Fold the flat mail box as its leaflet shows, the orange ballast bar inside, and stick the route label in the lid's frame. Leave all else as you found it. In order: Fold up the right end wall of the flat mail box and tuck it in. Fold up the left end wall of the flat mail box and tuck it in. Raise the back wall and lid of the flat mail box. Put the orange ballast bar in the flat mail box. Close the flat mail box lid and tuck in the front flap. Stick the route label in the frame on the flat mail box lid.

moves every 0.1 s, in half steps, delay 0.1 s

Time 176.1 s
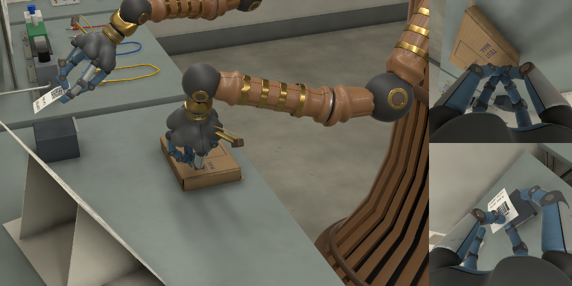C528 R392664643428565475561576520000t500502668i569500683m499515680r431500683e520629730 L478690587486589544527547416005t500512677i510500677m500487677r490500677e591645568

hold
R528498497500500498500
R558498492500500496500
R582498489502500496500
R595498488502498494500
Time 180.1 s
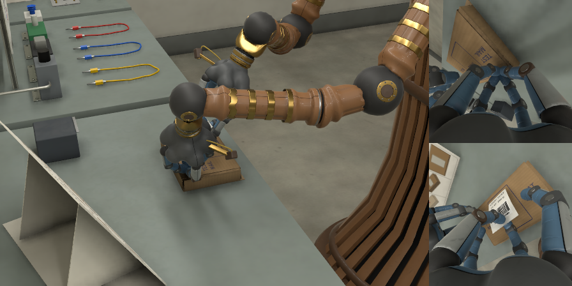C528 R485682617446582481578557526000t500502668i568500683m499516680r431500683e557658723 L476697587493586550531550419004t500510676i510498677m500486677r490498677e584641567

R502512502 Li493502496
R506510502 Lt500499500
R510510504500502498500
R510510504
R510512504500500496500 Li494501496m500507496r506502496
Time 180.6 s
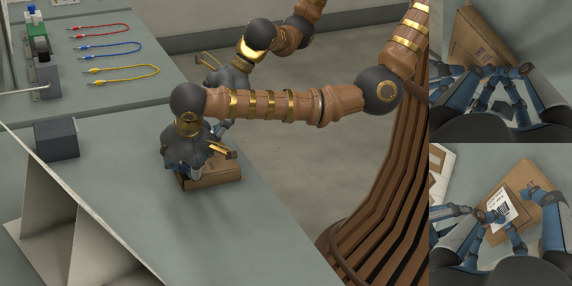C528 R486686617446582482578557525000t500502668i568500683m499516680r431500683e559659723 L476697587493586550531550419004t500510676i510499677m500486677r490498677e584641567

R510516506502500496500 Lr506502497
R510516506502500494500
R510516504502500492500
R506518502502500492500
R504516502502500492500
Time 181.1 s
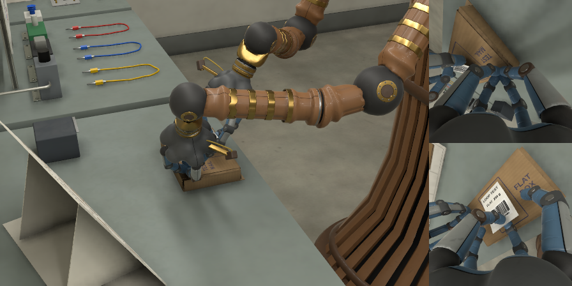C528 R488691618450585483581553526000t500502668i568500683m499516680r431500683e561659723 L476697587493586550531550419004t500510676i510498677m500486677r490499677e584641567

R506514502502500492500
R504510502502500494500
R502506502
R502504502
hold
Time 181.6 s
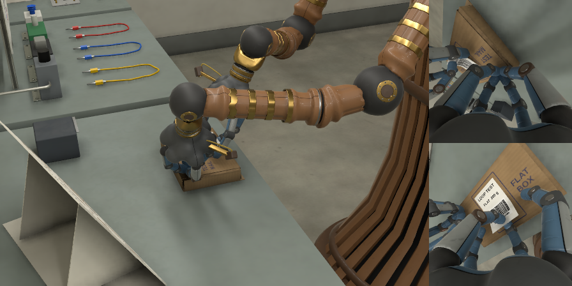C528 R489695618455588485584547527000t500502668i568500683m499516680r431500683e559659722 L476697587493586550531550419004t500510676i510498677m500486677r490499677e584641567

hold
R500498502
hold
Rt500497501m501502500
Rm502502500
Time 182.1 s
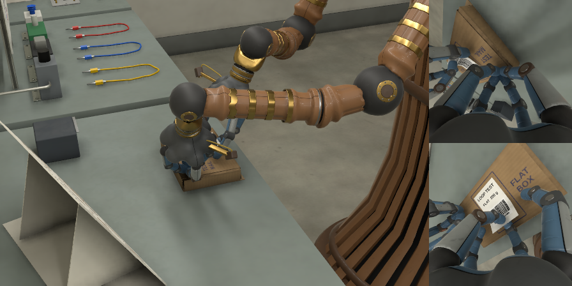C528 R489695618455588485584547527000t500502668i568500683m499516680r431500683e559659722 L476697587493586550531550419004t500510676i510498677m500486677r490499677e584641567

hold
Rt500497501m502502500
Rm502502500
Rt500497501
Rt500497501
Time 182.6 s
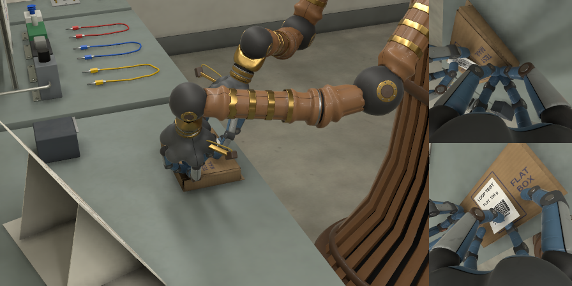C528 R489695618455588485584547527001t500498669i568500683m500518680r431500683e559659722 L476697587493586550531550419004t500510676i510498677m500486677r490498677e584641567

hold
Rt500497501m501500500
Rt500497501m501499499
hold
Rt500497501m500498499
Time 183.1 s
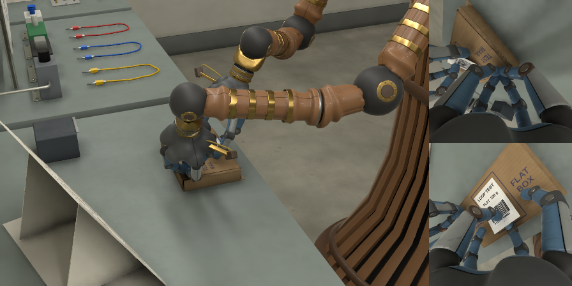C528 R489695618455588485584547527006t500492671i568500683m500518679r431500683e559659722 L476697587493586550531550419004t500510676i510498677m500486677r490498677e584641567

Rt500497501m500498499
Rm500498499
R504500502t500491502i497500498r503500498
R508500504t500491502
R510498504t500491502i497500498m500501500r504500498
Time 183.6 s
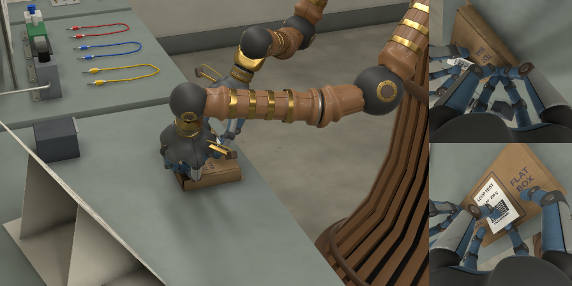C528 R489695618455588485584547527009t500487673i567500682m500516678r432500682e560659722 L476697587493586550531550419004t500510676i510498677m500486677r490498677e584641567

R512498504t500491502i496500499m501503502r505500499
R512498504i495500498m502505502r505500498
R510498504t500493502m504506503r504500498 Li494502497
Rt500494504m503505502
Rm502502501
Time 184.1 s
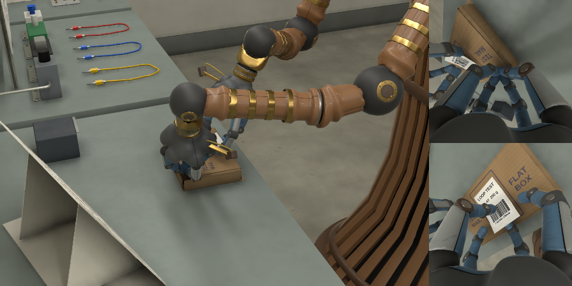C528 R491695619455588485584548527028t500473677i560500679m502520680r440500679e562660723 L476697587493586550531550419004t500510676i510498677m500486677r490498677e584641567

Rm499498498
Rt500499501m496493496 Lm500507497
Rm494491495
Rm492491495
Rm493494498
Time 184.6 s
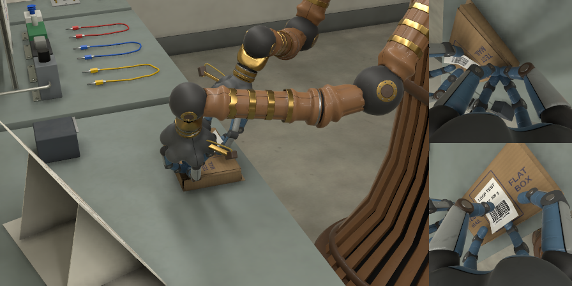C528 R491695619455588485584547527026t500469680i560500679m499514677r440500679e562660723 L476697587493586550531550419004t500510676i510498677m500486678r490498677e584641567

Rm495500501 Lt500499500m500506497r505502497
Rm499504503 Lt500500501i495502497
Rm503510505 Lt500500501
Rm507513506 Lt500501500
Rm509512505 Lt500505503i503502502m500500501r497502502
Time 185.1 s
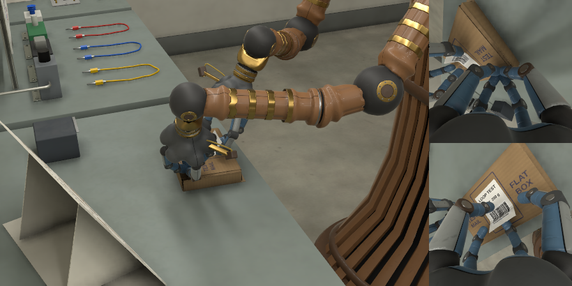C528 R491695619455588485584547527029t500469680i560500679m497517679r440500679e562660723 L476697587493586550531550419004t500510676i510498677m500486678r490498677e584641567

Rm509508502 Lt500506504
Rm507501499 Lt500506505
Rm505497497 Lt500507505
Rm502491495 Lt500508505
Rm498488495 Lt500510505
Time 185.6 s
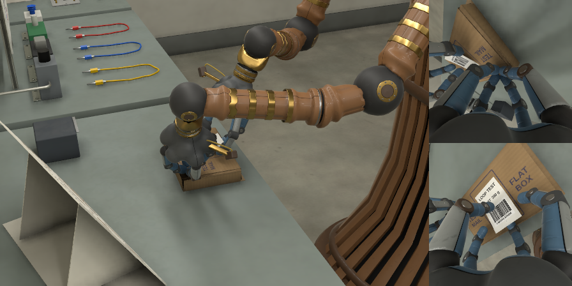C528 R492695619455588485584547527033t500469680i560500679m504521680r440500679e562660723 L476697587493586550531550419005t500509677i513498679m500485679r487498679e584641567

Rm495491497
Rm492494499 Lt500511505
Rt500509499m494494499 Lt500512506
Rt500508501m496494499 Lt500512506
Rt500508501m499494499 Lt500513506i500501500
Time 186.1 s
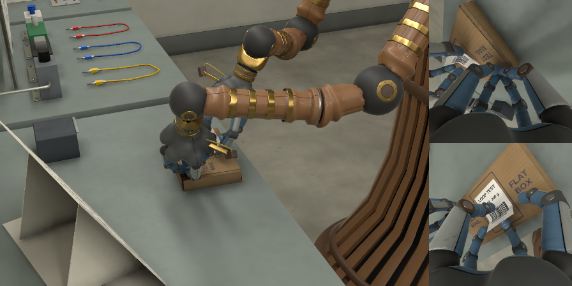C528 R491695619455588485584547527016t500474680i560500679m498509676r440500679e562660723 L476697587493586550531550419005t500510677i514499679m500485679r487499679e584641567

Rt500508500m501494499 Lt500514506
Rt500508500m502495499
Rt500509499m503499501 Lt500515507
Rt500508498m504506504 Lt500515507
Rt500506498m504513506 Lt500516507
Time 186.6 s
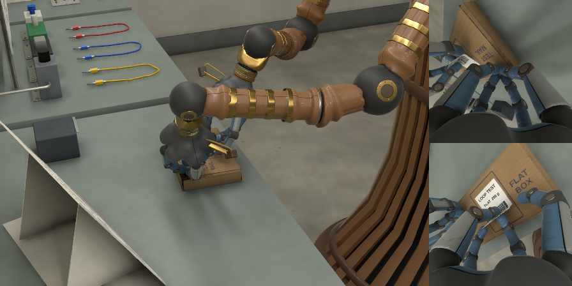C528 R491695619455588485584547527000t500486681i560500679m500503676r440500679e562660723 L476697587493586550531550419006t500511677i514499679m500486679r487499679e584641567

R500500502t500508497
Rm503509503 Lt500517508
Rt500501500m502505502
Rt500497501m501501500 Lt500518508
Rm500495498
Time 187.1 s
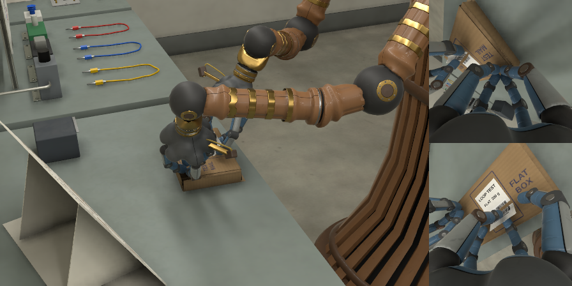C528 R492695619455588485584547527002t500493678i560500679m501515681r440500679e562660723 L476697587493586551531550419006t500512678i514499679m500486679r487500679e584641567

Rt500499500m499490495 Lt500518508
R502496502t500503498m499489495
R506490502500502502500t500503498m499490495
R508490502t500501498m499492496 Lt500519508
R504490500500502502500t500500499m499493497
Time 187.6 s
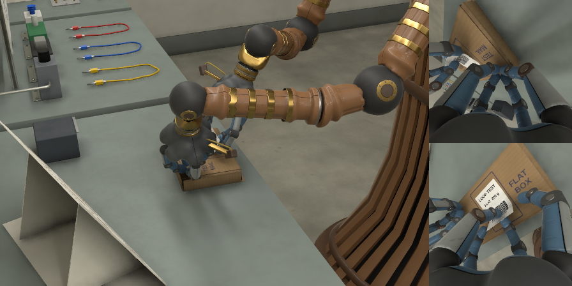C528 R492694619455588485584548527000t500491678i560500679m500508678r440500679e562660723 L476697587493586550531550419007t500512678i514499679m500486679r487500679e584641567

R500488500t500502498m499495497
R498488500498500502500t500503497m499497498
R498490500498500504500t500504498m499500499
R498490500t500504500m499502499
R496490500500500504500
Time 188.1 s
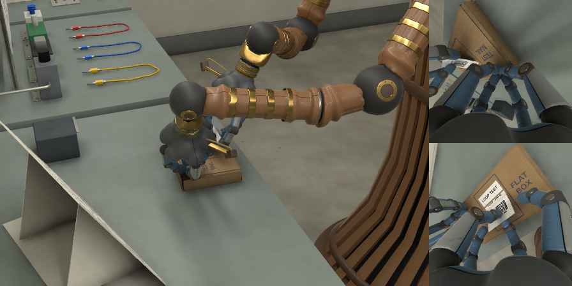C528 R491691619452586484583550525000t500492677i560500679m500509678r440500679e562660723 L476696587493586551531550419007t500512678i514500679m500486679r487500679e584641567

R494490500498500506500t500497502m501500500 Lt500519508
R496490500t500494503m501497500
R498492500500500502500t500492504m501494499
Rt500500499m501494499
Rt500505497
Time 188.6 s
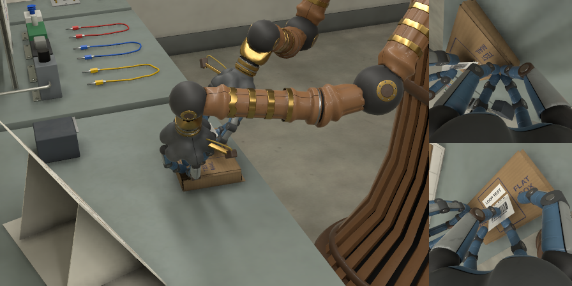C528 R490689619450585484581553525002t500488680i560500679m500510679r440500679e561660723 L476696587493586551531550419007t500512678i514500679m500486679r487500679e584641567

Rm501498499
R500498502t500505497m501503500 Lt500520508
R494490500498500506500t500506496m501506501
R488480498496500512500t500505497m501506501
R486474497495502514500t500501500m501504500
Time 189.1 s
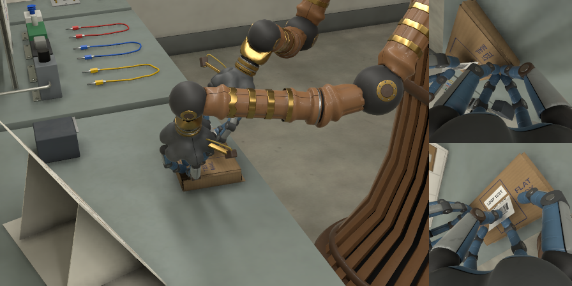C528 R489688618447583483580556524000t500494676i560500679m500513680r440500679e562660723 L476696587493586551531550419007t500512678i514500679m500486679r487500679e584641567

R486472495495502516500t500496503m501498498
R502498502500500500500m502490495 L502498500500500500500
Rt500498501m502487494
R504502504t500502498 L502504500
Rm503492496 Lt500514506
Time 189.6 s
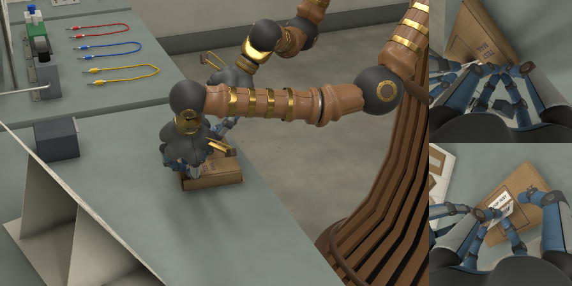C528 R487686618444581482578559523002t500491678i560500679m499513680r440500679e562660723 L476695587493586551531550419011t500517680i514500679m500486679r487500679e584640567

Rt500503498m502492496
Rt500502498m502491495 Lt500513506
Rt500500498 L504514502t500512505
Rt500500499 L506522502498498498500t500511505
Rt500502498 L506524504t500511505
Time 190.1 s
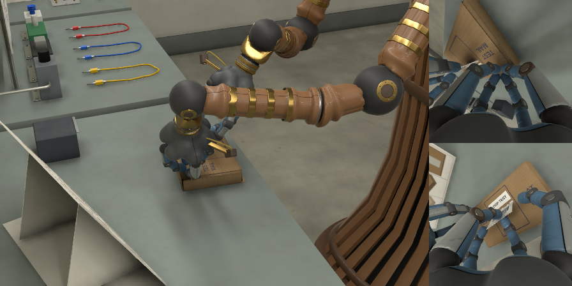C528 R487686618444581482578559523000t500492676i560500679m499510679r440500679e562660723 L476696587493586551531550419009t500514679i514500679m500486679r487500679e584640567

Rt500506496
Rt500508495
Rt500510493
L504516508t500516508
Rt500500501
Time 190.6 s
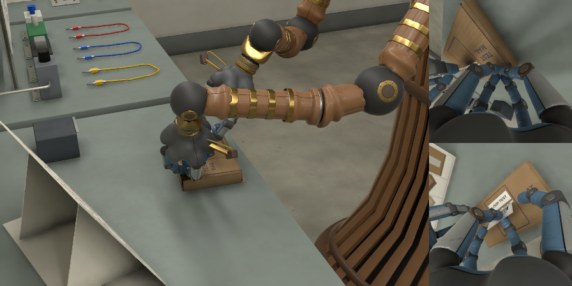C528 R487686618444581482578559523000t500494675i560500679m500510679r440500679e562660723 L476697587493586550532549419006t500511677i514499679m500486679r487500679e584641567

Rt500502499 Lt500517508
Rt500504497
Rt500500499
R498498500t500498500 Lt500518508
R494496498500502498500t500497500
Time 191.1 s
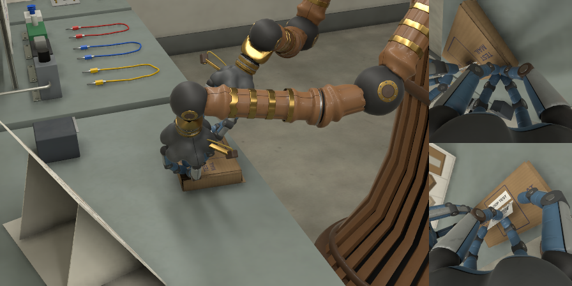C528 R487686618444581482578559523000t500493675i560500679m500510679r440500679e562660723 L476697586493586550532549419006t500511677i514499679m500486679r487500679e584641567

R492494498502504498500 Lt500519508
R492494498
R492494500t500510494
R492494500t500516490 Lt500519508
R490494500t500511496
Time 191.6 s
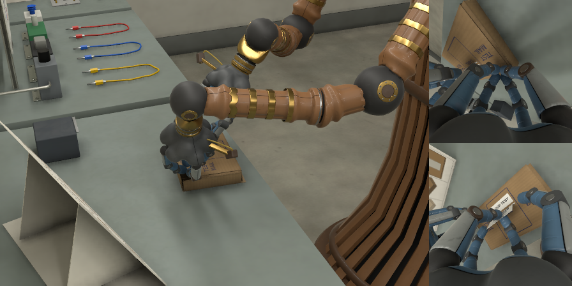C528 R485685617444582484579558522000t500493674i560500679m501510678r440500679e558658722 L476697587493586550532549419006t500511677i514499679m500486679r487500679e584641567

R488494500t500507499 Lt500519508
R488494500498500500500t500507499 Lt500520509
R490496500t500500503
R490496500
R490496500
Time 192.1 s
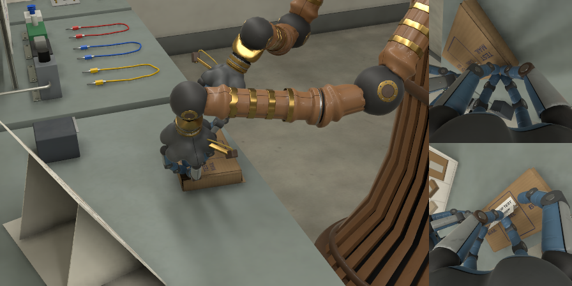C528 R482684616445582484579558522000t500495678i560500679m501513680r440500679e555657721 L476697587493586550532549419007t500512677i514499679m500486679r487500679e584641567

R492496500t500490503
R492496500t500490503
R494496500t500490503 Lt500520509
R496496500500500500500t500497500
Rt500503498
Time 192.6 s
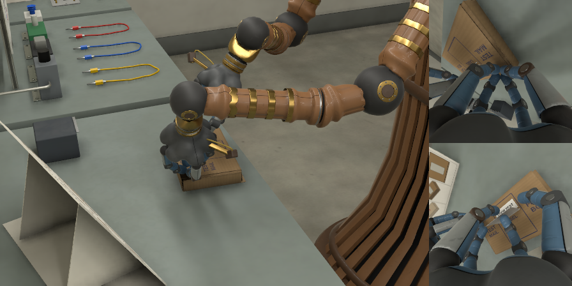C528 R480684615445582484579558522008t500483683i560500679m501511679r440500679e553655721 L476697587493586550532549419007t500512677i514500679m500486679r487500679e584641567

R502500502t500508495 L500498502500500500500t500521509
Rt500506497
Rt500505498 Lt500518507
Rt500505499 L506510502t500515506
Rt500506498 Lt500514506
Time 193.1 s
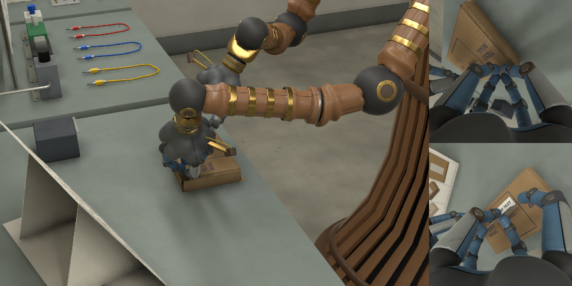C528 R479684616445582484579557522000t500489679i560500679m501509678r440500679e553655721 L475695587492586550531549419011t500517680i514500679m500486679r487500679e584641567

R506498502500498500500 Lt500513505
R514502505500496500500 Lt500513505
R520504507500494500500 L506502502t500512505
R524504507t500501497 L504490502
R522506507t500499498 L504488504498504496500t500510504
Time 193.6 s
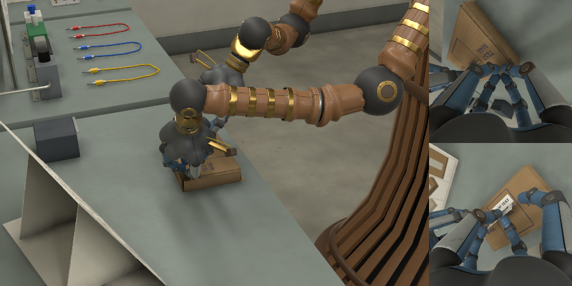C528 R482685616446582482578557525000t500492679i560500679m501509678r440500679e555657722 L476695587492586550531550419013t500518681i514500679m500486679r487500679e584641567

R518504507t500498498 L502492508496508492500t500506503
R514504505 L500498512496514488500t500502501
Rt500503501 L497502518495520486500t500499500
Rt500506500 L495502520493522484500t500497499
Rt500507499 L497502520493522482500t500496498
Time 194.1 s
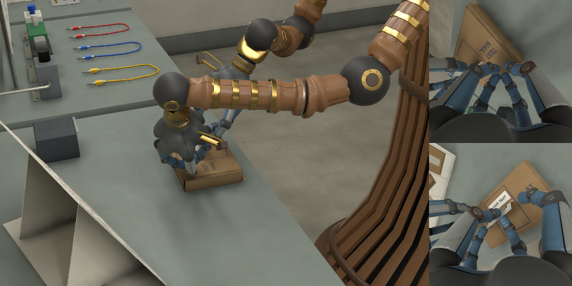C528 R486686617446582482578557525000t500489679i560500679m501506676r440500679e559659723 L476694589507588547525544414017t500522683i514500679m500486679r487500679e576634567

Rt500507499 L497500518493522482500t500495498
Rt500505499 L497498520493522482500t500495497
Rt500503498 L497502520493520486500t500496498
L497512518494518490500t500497498
L500516512496512494500
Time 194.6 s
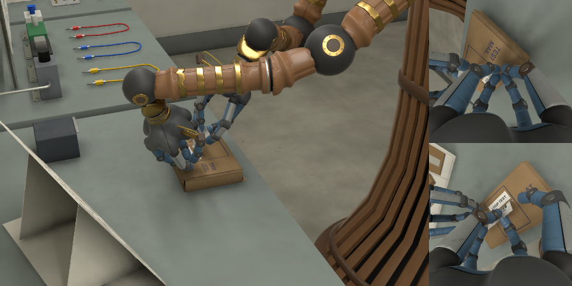C528 R486686617446582482578557525000t500492680i560500679m501508677r440500679e559659723 L475696594530588538513535407010t500515679i514500679m500486679r487500679e559619574

L504514508
L506518504t500502501r499500500
L506522504t500503502r498501501
Lr497502501
L506520506t500506504r496503502
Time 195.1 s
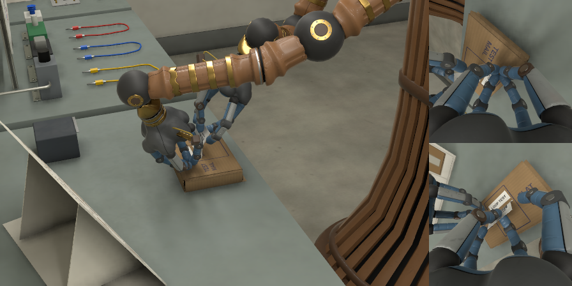C528 R486686617445582482578557525000t500491679i560500679m501507677r440500679e559659723 L475697594533587535510534406005t500510676i514499679m501485679r489498677e553612579

Lt500507505
Lt500508505r495504503
Lt500510506r495505504
Rt500503497m498500501 Lt500511506r494506504
Rt500502496 Lt500512507
Rt500501496m497500501 Lt500512507r493506504
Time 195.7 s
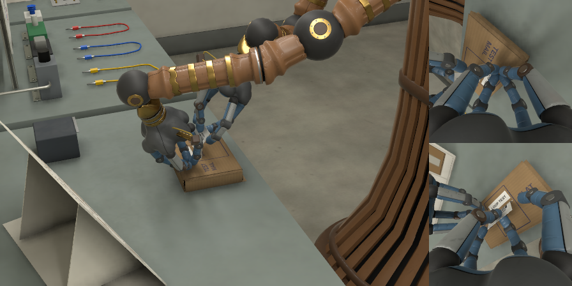C528 R486686617445582482578557525000t500491679i560500679m501508677r440500679e559659723 L475697594534587535510533406005t500509677i514499679m501485679r489498678e552612579

Rt500502496 Lt500513507r492507504
Rt500502499m498497498 Lt500514507
Rt500503501m498496497 Lt500515507r491507504
Lt500516507
Lt500516507r491508504
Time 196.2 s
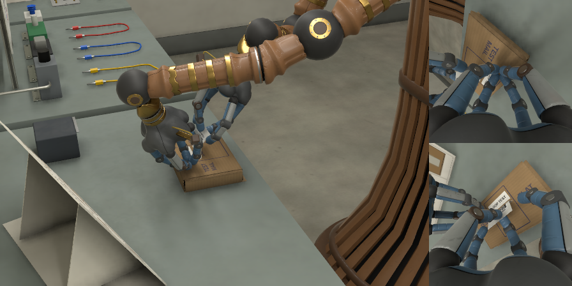C528 R486686617445582482578557525000t500492676i560500679m499509679r440500679e559659723 L474697594534588535510533406005t500510677i514499679m501485679r488498678e552612579

Rt500503498m501497498 Lt500517507r490507504
Rt500503497m502495497 Lr490507504
Rt500502498m502493496 Lt500517508
Rm502491495 Lt500518508r489507505
Rt500503497m502490494
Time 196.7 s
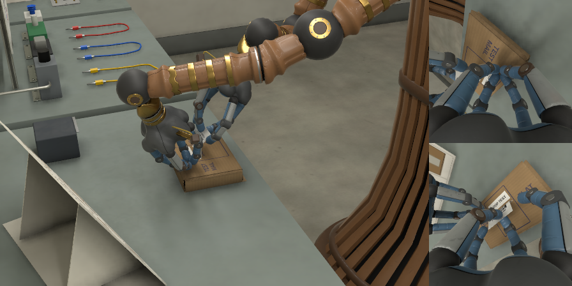C528 R486686617445582482578557525000t500493677i560500679m500509678r440500679e559658723 L474697594534587535510533406006t500511677i514500679m500485679r488500678e552612579

Rt500508495m502488493 Lt500519509
Rt500512493m501488493 Lt500519509r488507505
Rt500516490m501488493 Lt500520509
Rt500518489
Rt500518488m501488493 Lr488506506
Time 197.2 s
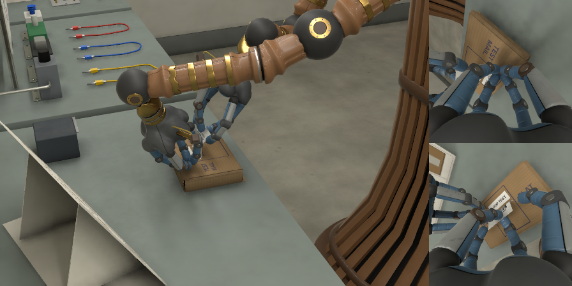C528 R486686617445582482578557525000t500494676i560500679m500509678r440500679e559658723 L474697594534587535510533406007t500512677i514500679m500486679r487501678e552612579

Rm500488493
Lt500520509r487506506
hold
hold
Lr486505506
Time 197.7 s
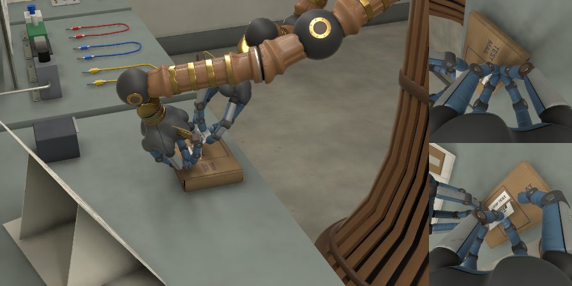C528 R486686617445582482578557525000t500498675i560500679m500512679r440500679e559658723 L474697594534587535510534406007t500512678i514500679m500486679r488501678e552612579

hold
hold
R500496500
R498494498 Lt500520509r485505507
R496492498
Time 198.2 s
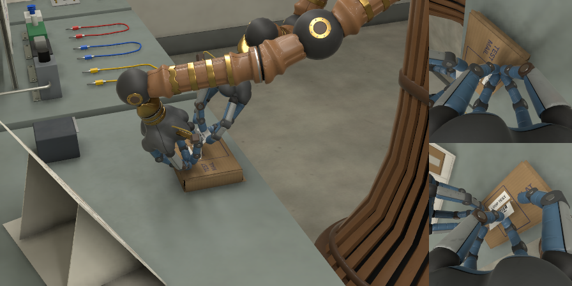C528 R486685617446582482578557525000t500498675i560500679m500512679r440500679e559658723 L474697594534587535510534406007t500512678i514500679m500486679r488501678e552612579

R496490498 Lr485504507
R496488498 Lr484504507
R496488498
R498490500t500498499
R498492500t500494501 Lr483504507
